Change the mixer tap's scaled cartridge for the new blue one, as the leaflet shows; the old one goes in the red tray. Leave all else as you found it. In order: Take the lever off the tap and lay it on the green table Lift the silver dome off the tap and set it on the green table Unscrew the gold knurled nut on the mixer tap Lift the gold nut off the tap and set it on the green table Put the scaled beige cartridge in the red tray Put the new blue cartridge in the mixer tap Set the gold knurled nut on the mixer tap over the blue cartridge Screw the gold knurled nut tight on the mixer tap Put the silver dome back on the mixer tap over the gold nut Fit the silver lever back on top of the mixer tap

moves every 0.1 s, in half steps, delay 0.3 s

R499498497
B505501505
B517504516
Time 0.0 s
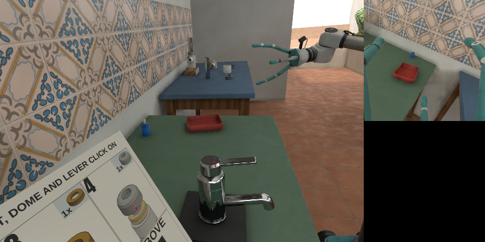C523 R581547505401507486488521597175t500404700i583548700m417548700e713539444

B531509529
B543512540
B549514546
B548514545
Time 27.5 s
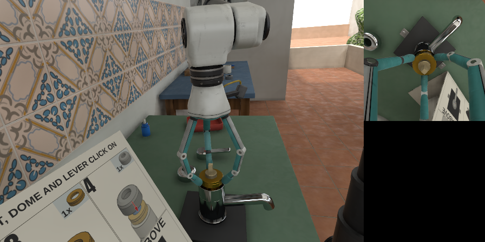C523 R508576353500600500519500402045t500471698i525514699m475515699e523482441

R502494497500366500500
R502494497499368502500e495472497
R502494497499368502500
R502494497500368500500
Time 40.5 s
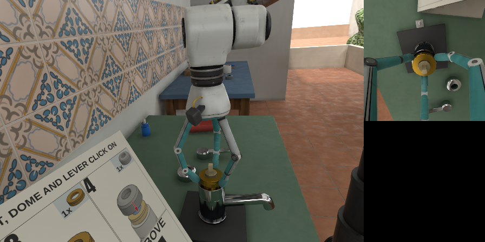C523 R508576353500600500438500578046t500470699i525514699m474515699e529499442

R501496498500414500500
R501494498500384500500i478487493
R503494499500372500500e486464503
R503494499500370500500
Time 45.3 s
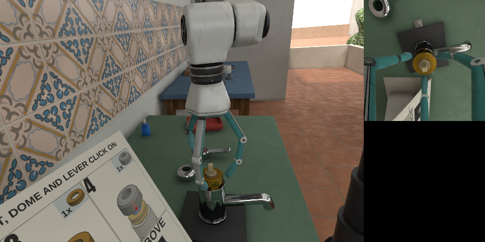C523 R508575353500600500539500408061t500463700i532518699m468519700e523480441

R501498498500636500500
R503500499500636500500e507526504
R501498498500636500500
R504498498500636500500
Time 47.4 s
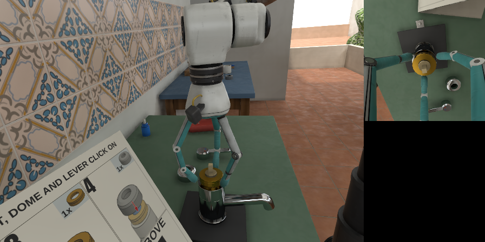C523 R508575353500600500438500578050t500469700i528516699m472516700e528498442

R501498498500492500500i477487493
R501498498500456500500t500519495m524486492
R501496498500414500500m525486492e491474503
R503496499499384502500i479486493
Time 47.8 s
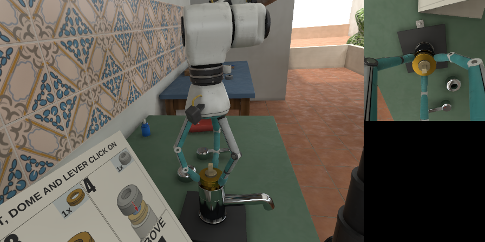C523 R508576353500600500437500578045t500471699i524514698m474515699e528498442

R501496498499372502500
R501494498500370500500e487464501
R501494498500368500500
R501494498500368500500
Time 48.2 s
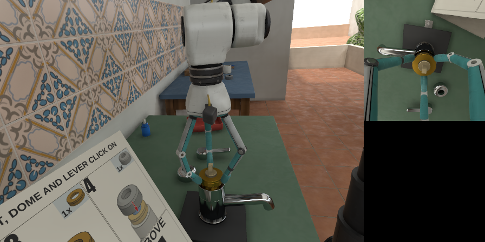C523 R508575353500600500407500538045t500471699i524515698m474514699e527494442

R501494498500368500500e490466501
R501494498500370500500
R501494498500370500500
R501496498500368500500
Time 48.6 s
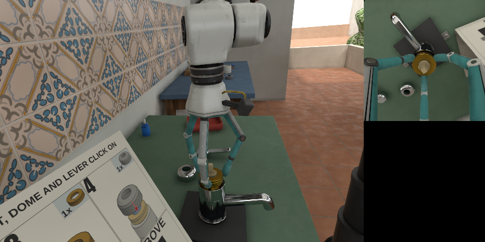C523 R508575353500600500408500461045t500471699i525514698m474514699e525488442

R501494498500368500500e492470497
R501494498500368500500
R499494497500368500500
R501496498500368500500e493472496
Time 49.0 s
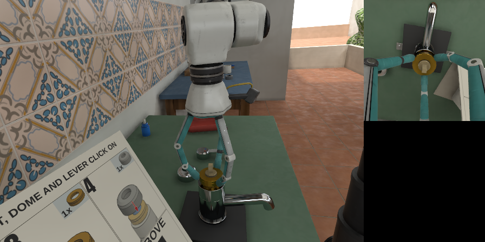C523 R508575353500600500463500407045t500471699i525514699m475515699e524484441

R501494498499368502500
R502496497499368502500
R502494497500368500500
R502496497500368500500i476486492m523486492e495476492
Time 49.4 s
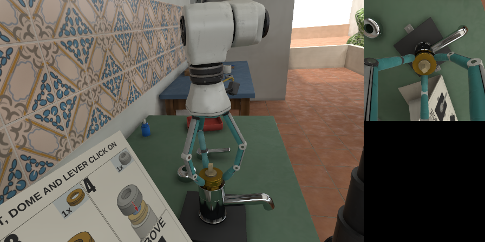C523 R508575353500600500541500409045t500471699i526514699m475515699e522479441

R502496497500368500500
R502494497500370500500
R502494497500370500500
R502496497499368502500e496476495
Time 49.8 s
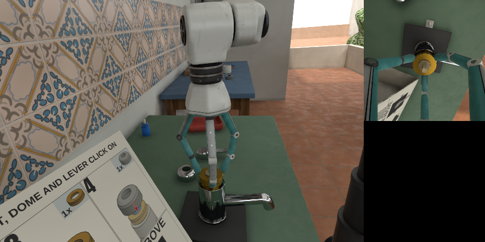C523 R508575353501600500594499465045t500472699i525514699m475515699e522475439

R502496497499368502500
R501494498499368502500
R501494498500376500500
R501496498500412500500
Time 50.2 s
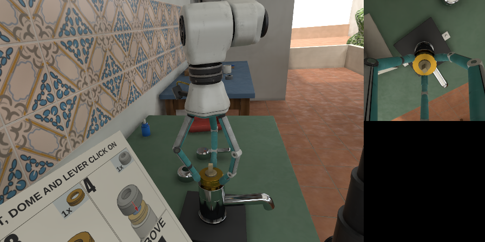C523 R508575353500600500591500542045t500472698i525515699m475515699e521471438

hold
hold
R503496499500496500500
hold
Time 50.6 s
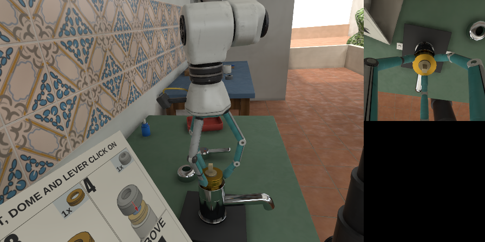C523 R508575353500600500546500589045t500472698i525515699m474515699e521470438

hold
R502496497500502500500t500513497i483489495m518489495
R502496497500508500500t500504499i494496498m506496498
R502496497500526500500t500499500i501500500m499500500
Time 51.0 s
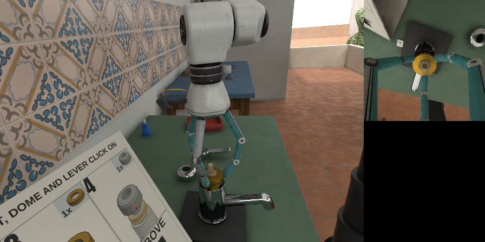C523 R508575353500600500543500590045t500472698i525515699m474515699e521470438

R503496499500550500500t500499500i501501500m499500500e501502503
R503496499500584500500t500498500i501501500m499500500
R503498499500612500500t500498500i501501500m498500500
R503500499502628501500t500495500i503503500m496502500
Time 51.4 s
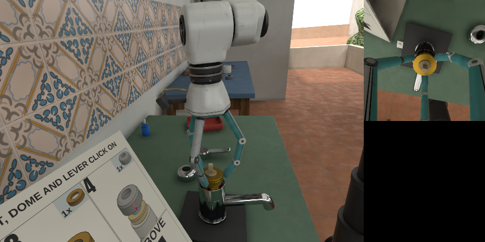C523 R508575353501600500555500583049t500470699i527515699m473517699e521470438

R503500499502634501500i504502500e503518507
R503500499500636500500t500496501
R504498498500636500500
R503498499500636500500e503518507
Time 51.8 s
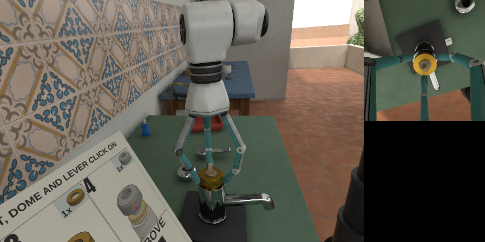C523 R508575353500600500596500527057t500465699i530518699m469518699e521473439

R502498497500636500500
R501500498500636500500
R504500498500636500500
R503498499500636500500e506524506
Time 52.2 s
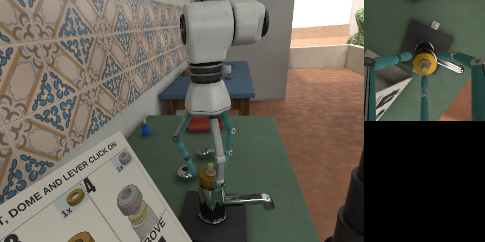C523 R508575353500600500585500448060t500463700i532518699m469518699e522476440

R503498499500636500500
R501498498500636500500
R503500499501636498500e507526504
R501498498500636500500
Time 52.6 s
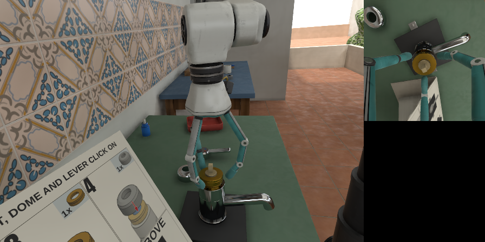C523 R508575353500600499520499402060t500463700i532518699m469518699e523480441

R503500499500636500500
R502498497500638500500e508530503
R503500499500638500500
R501498498500636500500
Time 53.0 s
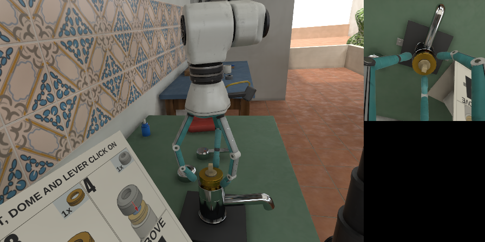C523 R508575353500600500442500419060t500463700i532518699m469518699e524485442

R503500499500636500500e509528504
R501498498500636500500
R504498498502636501500
R504498498500636500500
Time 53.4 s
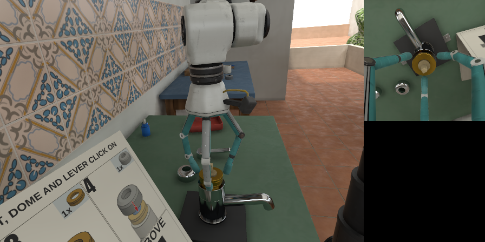C523 R508575353500600500401500488060t500463700i532518699m469518699e526491442

R504498498500628500500e512532500
R501498498500590500500
R501498498502546501500
R501500498502516501500
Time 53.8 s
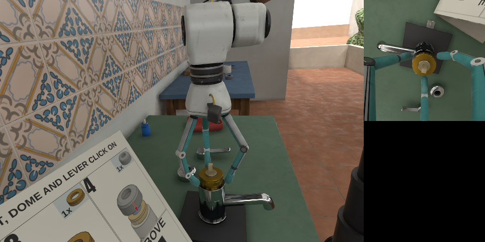C523 R508575353500600500423500564060t500463700i532518699m469518699e528497442

hold
R503498499
hold
Rt500503500i498499501m502498500
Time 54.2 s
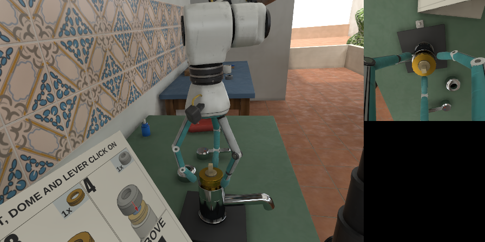C523 R508575353500600500438500578060t500463700i532518699m469518699e528498442

Rt500508500i493496501m507496500
Rt500501500i499499500m502499500
Rt500507498i492495498m509495498
Rt500514496i484491495m517490495
Rt500521495i475486493m525485492
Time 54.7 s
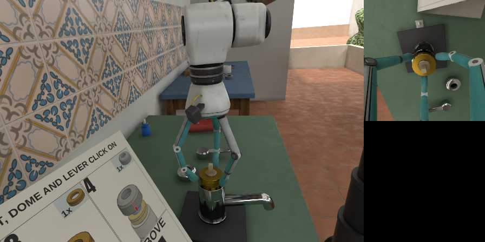C523 R508575353500600500438500578051t500468700i527516700m472516700e528498442

R502498497500492500500i477487493
R503498499500456500500m524485492
R503496499500414500500m525485492
R503496499500384500500e488466504
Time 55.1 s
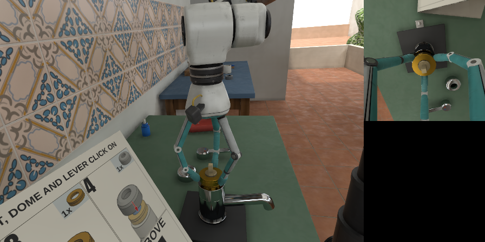C523 R508575353500600500437500578045t500471698i524514699m474515699e528498442

R501494498500372500500
R503494499500370500500
R501494498500370500500
R501494498500368500500e490468501
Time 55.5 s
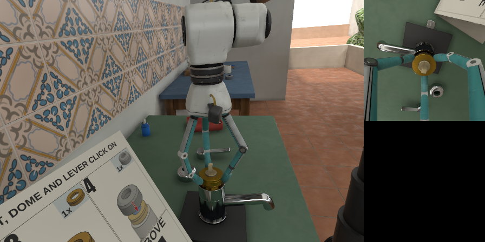C523 R508575353500600500404500529045t500471698i525514699m474515699e526493442

R501494498500368500500
R500494500500368500500
R500494500500368500500e491466499
R500494500500368500500
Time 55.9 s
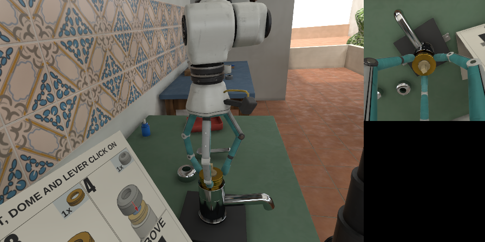C523 R508575353500600500412500452045t500471699i525513699m475515699e525488442

R499494497500370500500i477489492m523484492
R499494497500370500500
R499494497500368500500e493472496
R499494497500368500500
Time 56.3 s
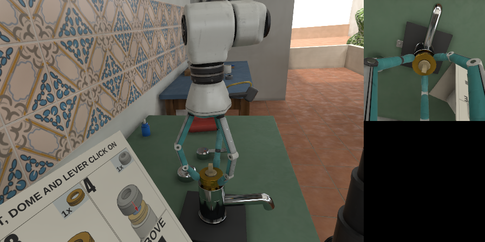C523 R508575353500600500473500404045t500471699i525514699m475515699e523483441

R499494497500368500500i478487492m525486492
R499494497499368502500e494476494
R499494497499368502500
R500494496499368502500
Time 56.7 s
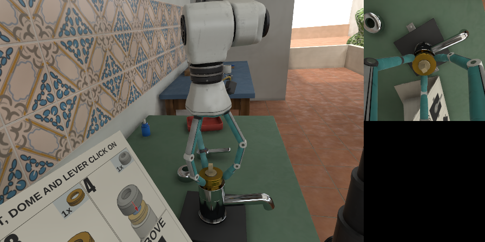C523 R508575353501600500549500413045t500471699i524515699m474514699e522479441

R502494497500368500500t500517496i477486492e495476492
R502494497500368500500
R502494497500368500500
R502494497500370500500e496476495
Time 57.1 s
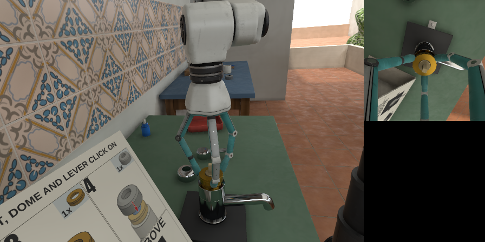C523 R508575353500600500597500474045t500472699i525515699m475515699e522475440

R502494497499370502500
R502494497499368502500
R502494497500376500500i477485492m525486492
R502494497500412500500
